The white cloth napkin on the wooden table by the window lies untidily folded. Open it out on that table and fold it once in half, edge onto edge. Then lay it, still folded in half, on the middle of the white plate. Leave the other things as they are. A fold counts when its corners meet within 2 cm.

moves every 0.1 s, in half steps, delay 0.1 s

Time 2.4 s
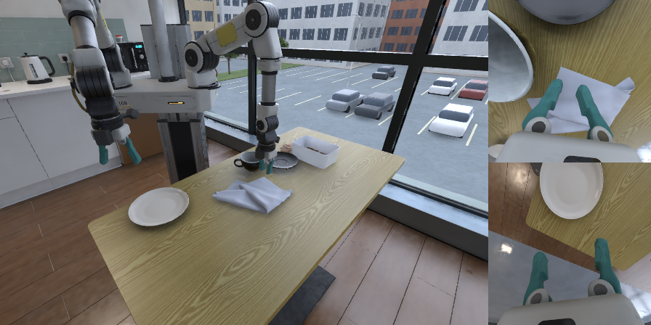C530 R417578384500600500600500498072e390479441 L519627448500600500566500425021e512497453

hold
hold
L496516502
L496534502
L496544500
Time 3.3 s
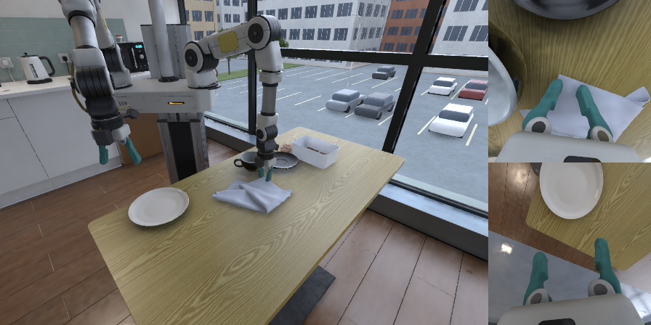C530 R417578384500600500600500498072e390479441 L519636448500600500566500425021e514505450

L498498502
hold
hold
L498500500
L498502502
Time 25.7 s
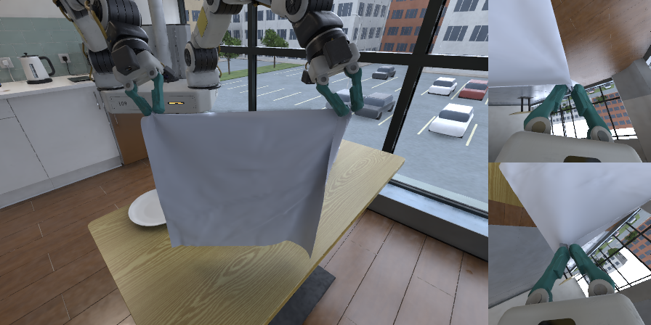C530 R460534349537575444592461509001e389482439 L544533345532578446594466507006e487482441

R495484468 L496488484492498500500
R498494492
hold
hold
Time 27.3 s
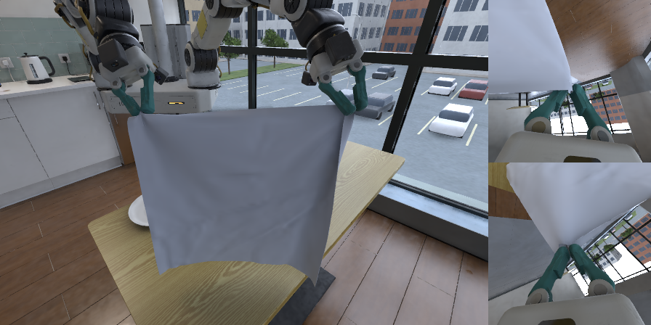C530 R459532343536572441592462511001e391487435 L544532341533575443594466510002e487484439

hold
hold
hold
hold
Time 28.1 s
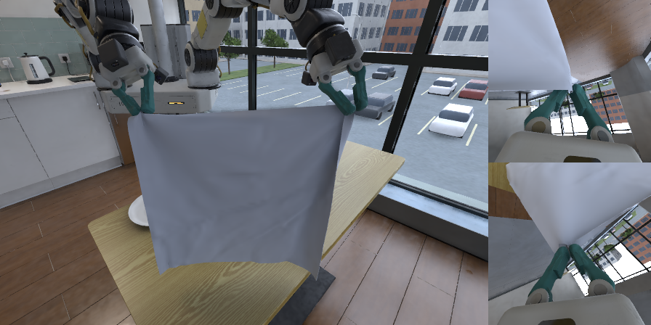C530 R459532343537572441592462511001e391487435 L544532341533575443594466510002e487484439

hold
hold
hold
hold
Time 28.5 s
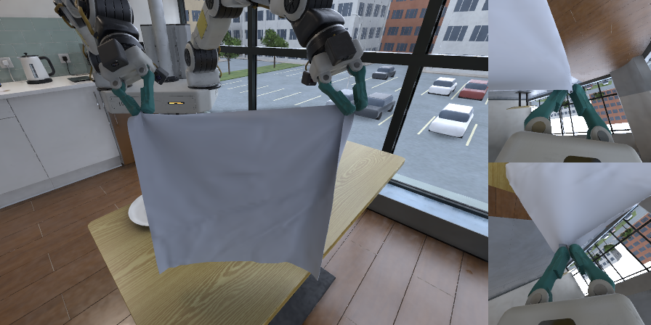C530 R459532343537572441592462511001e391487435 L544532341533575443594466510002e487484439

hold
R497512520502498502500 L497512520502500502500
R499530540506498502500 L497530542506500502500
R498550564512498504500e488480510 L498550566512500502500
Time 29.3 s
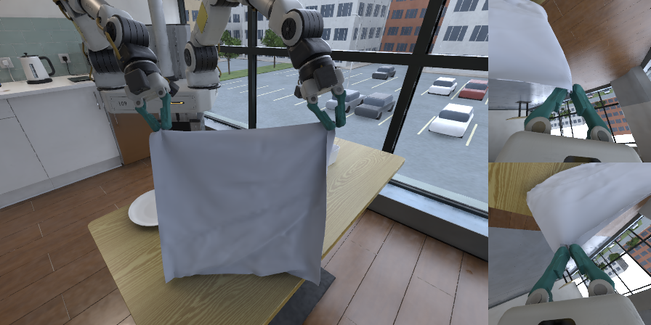C530 R460549363534581452593465508001e389480440 L544549362531583454595469507002e487476447

R497572598520498509500 L497570598520498507500
R497574598520498509500 L499572598520500507500
R499574596520498509500 L499574596520500507500
R499576594520498509500 L499576594518498508500
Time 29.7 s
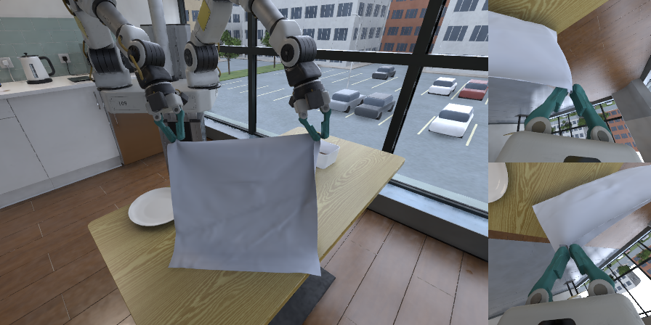C530 R460561380531587462595469505001e391477443 L545562378528589464596472504002e488474450

R499578594518498508500 L500576592516498508500
R498580592518498508500 L500578592516498506500
R498580592518498508500 L500578592516500506500
R498580590516500508500 L498580590516500508500
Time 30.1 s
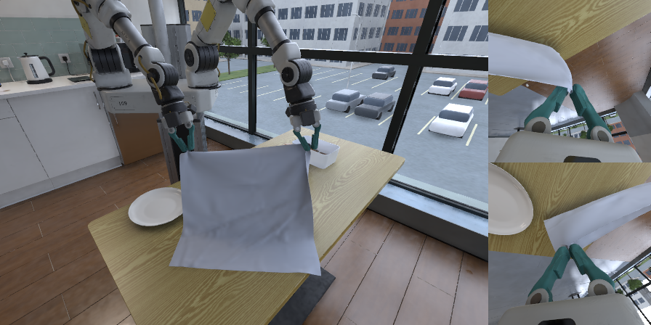C530 R460580400526593475597474502001e397479445 L545580399523594475597477501002e494476453

R500580586514500508500e538528499 L498580586514500508500
R500584586514500510500 L500584586514500508500
R498584584514498510500 L500584584514500506500
R498584584512498508500 L500582582512498506500
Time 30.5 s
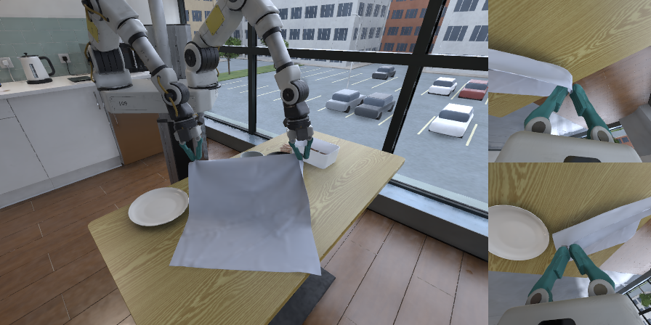C530 R461596417519597484598480500001e406485445 L545597415517597484598482499002e501482453

R498584582512500508500 L498584582512498508500
R500586580512500510500 L498584580510500510500
R500588578510500512500 L500586578510500510500
R498590576510500512500 L500590576510500510500
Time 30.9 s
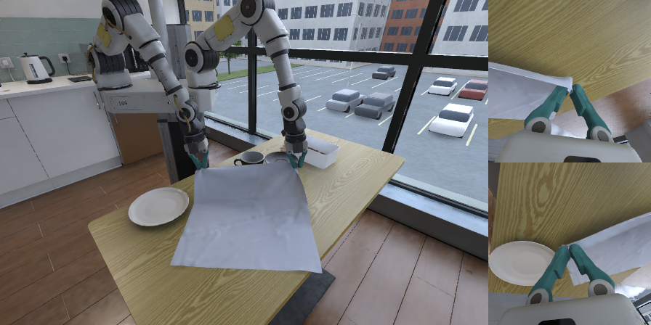C530 R461614432512599491599488499000e417495448 L545614431511599491599489499002e511492456

R498590574510500512500 L500592574510500510500
R498586568510500512500 L498584568508500510500
R498576562508500512500 L498576562508500510500
R499554548506500510500 L499554548506500508500
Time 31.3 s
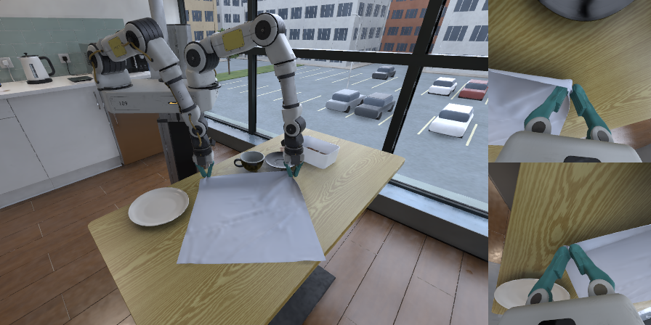C530 R461632446503600498600497499000e425509452 L546632444503600498600497498002e519507460

R497534534504500506523 L499532532504500506522
R498514516502500502500 L498512516502500504500
hold
hold
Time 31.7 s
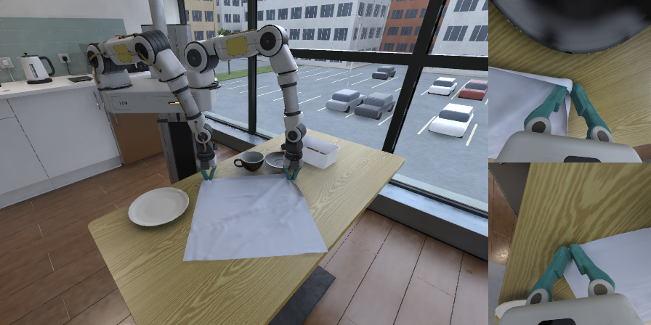C530 R461637450500600500600500498008e427514453 L546636449500600499600500498019e521511462

hold
hold
R498500500 L498498500
R498488500 L498488500
R498474500 L498474500
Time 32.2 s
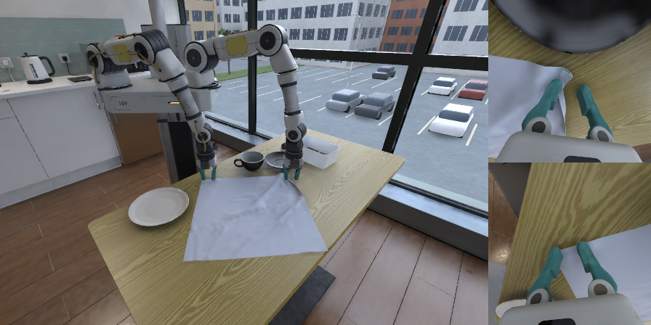C530 R461636450500600500600500499023e427513453 L546636449500600500600500498024e521510462

R498456502500504500500e488466494 L498456502500504500500
R498446502500510500500 L498444502500510500500
R498436500500520500500 L498436500500520500500
R500434498500528500500 L498434498500530500500
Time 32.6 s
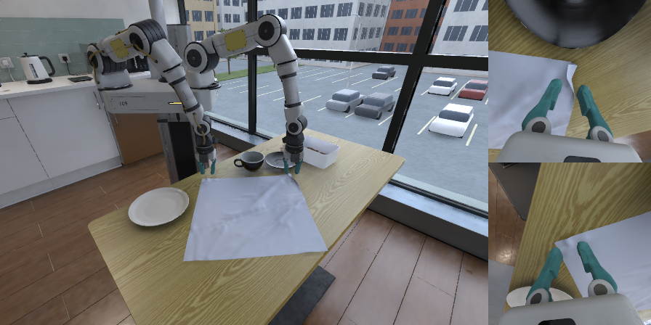C530 R461626450500600500600500492023e424504453 L546626449500600500600500491024e519501464

R500444494500534500500 L498444496500534500500
R498458492500534500500 L500456492500534500500
R498466490500534502500 L498464488500534500500
R498468488500534502500 L498466488500534500500
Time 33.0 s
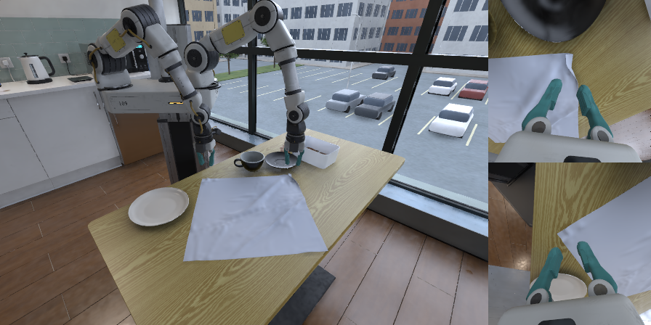C530 R461616448500600499595500469023e422496454 L546616447500600500595500468024e517494466

R498470490500532500500 L498470490500530500500e492482500
R498474492500526500500 L498474492500526500500
R498484496500516500500 L498484496500516500500
R498494498
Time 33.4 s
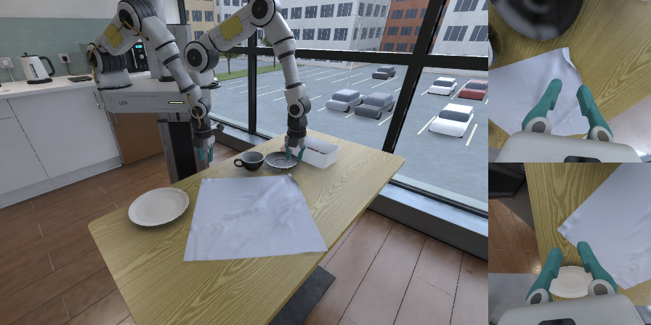C530 R461612446500600500588500452023e421493454 L546612445500600500588500452024e515490466

hold
hold
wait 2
L484516502500488500500
L470536503500476500500
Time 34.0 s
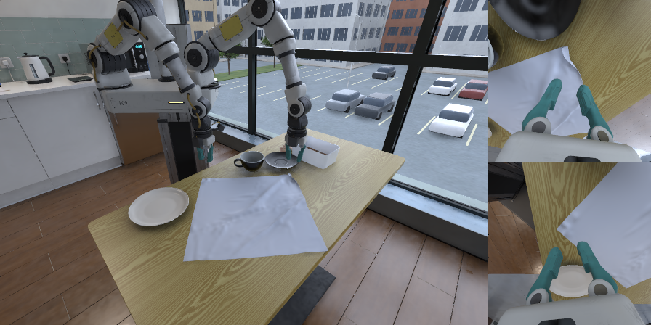C530 R461612446500600500588500452023e420493454 L546612445500600500588500452024e515491466

L460552503500466500500
L454558505500460498500
L450560505500458498500
L454558505500460498500
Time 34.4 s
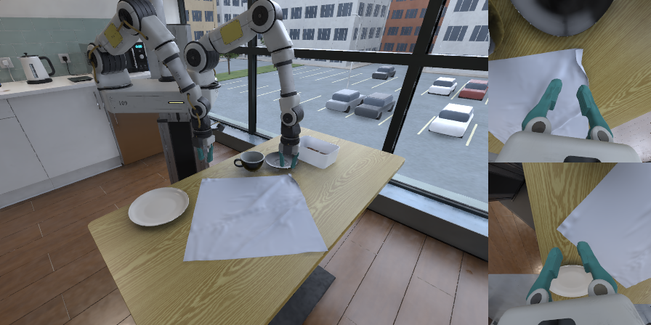C530 R461612446500600500588500452023e420493454 L539621445500600500596500471024e516496461

L470550505500468500500
L488542506500478500500
L506532506500486500500
L516524508500490500500
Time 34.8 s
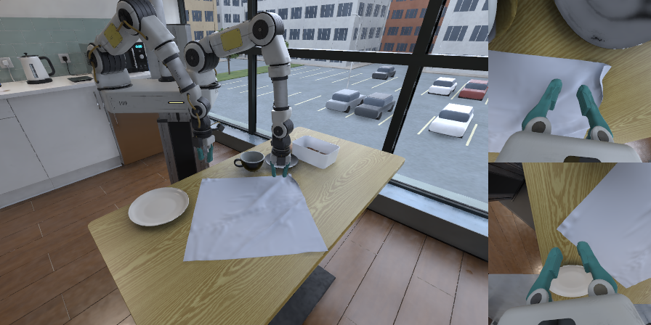C530 R461612446500600500588500452023e420493454 L533633446500600500600500495024e517505456

L528514511
L536504511
L540498513
L542498513
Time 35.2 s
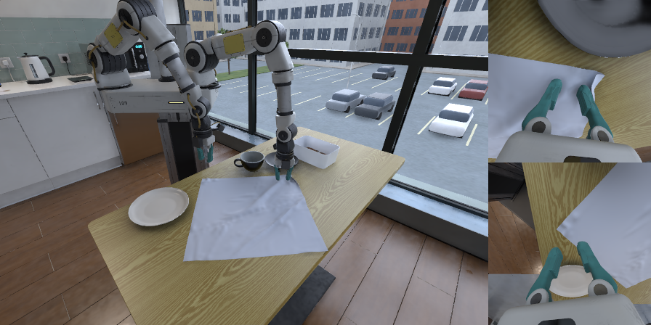C530 R461612446500600500588500452023e420493454 L539636448500600500600500498024e520509459

L544498513500500498497
L544496511
L542494511
L542488505
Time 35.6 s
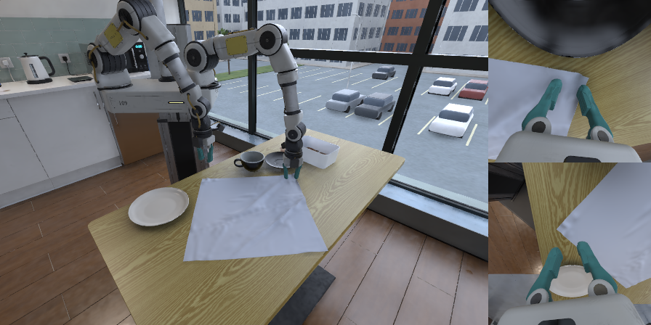C530 R461612446500600500588500452023e420493454 L548636450500600500600500498021e522511463

L532468491500504500500
L519450476498510500500
L505442468500522500500
L495446466500534500500
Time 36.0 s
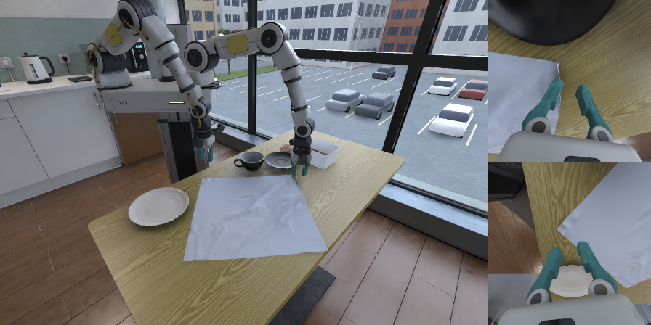C530 R461612446500600500588500452023e420493454 L554629448500600500600500493021e521506463

L491448464500540500500
L491450468500542500500
L493452470500538500500
L493460476500532500500
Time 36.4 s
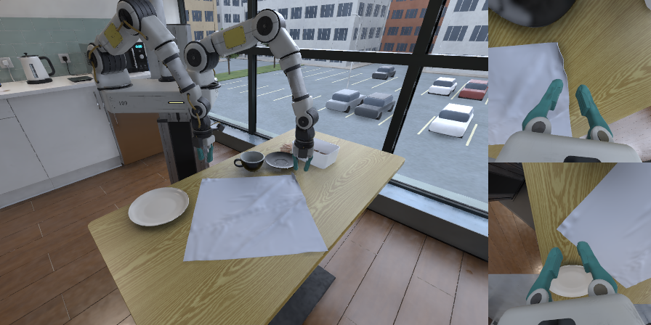C530 R461612446500600500588500452023e420493454 L553619441500600500594500467021e518499462

L494476484500520500500
L496490494
hold
hold
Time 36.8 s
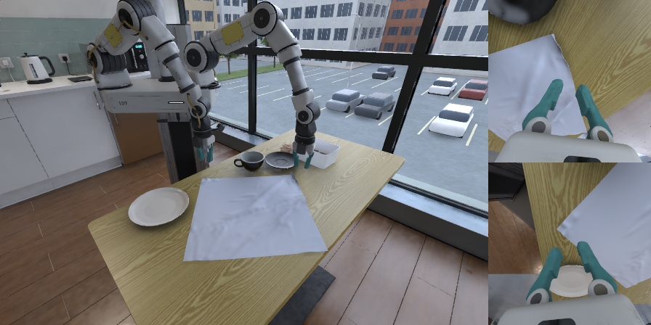C530 R461612446500600500588500452023e420493454 L552615438500600500590500456021e517497462

L490508510500524500500
L480518517500550500503
L469528523498572500500
L467532525498582500500
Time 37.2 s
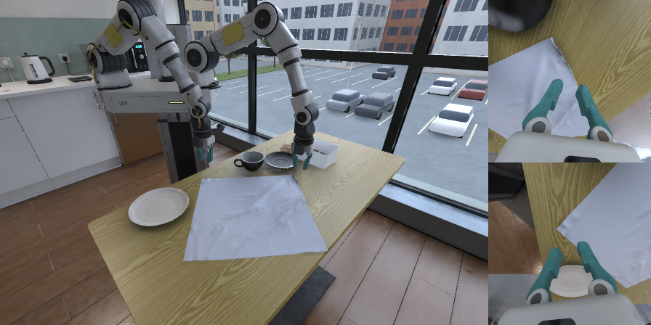C530 R461612446500600500588500452023e420493454 L550618440500600500578500437021e518498465

L467538527500584500500
L469540527500580500500
L471546529500576500500
L477548529500570500500
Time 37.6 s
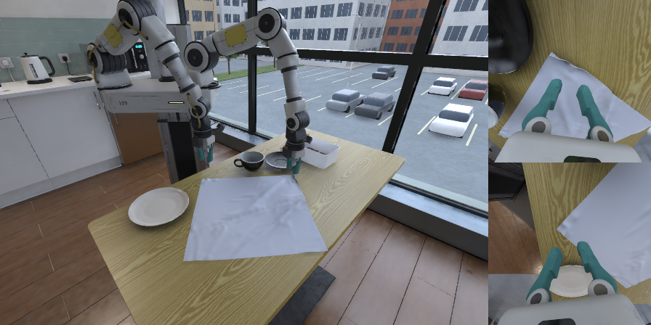C530 R461612446500600500588500452023e420493454 L544625444500600500538500408024e521501467

L495538522500546500500
L516524512500522498500
L528516507
L530516505
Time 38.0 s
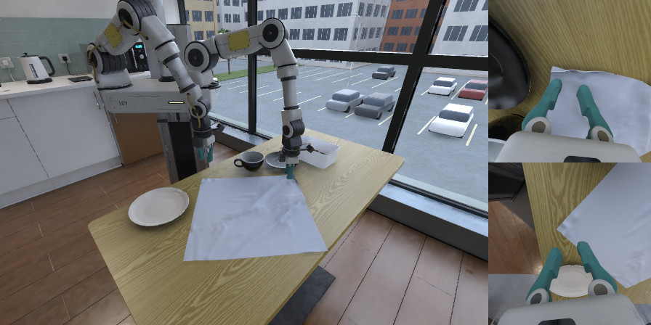C530 R461612446500600500588500452023e420493454 L544633448500600500504500400024e524509470

L526512503
L520510503
L512506502498500500500
hold
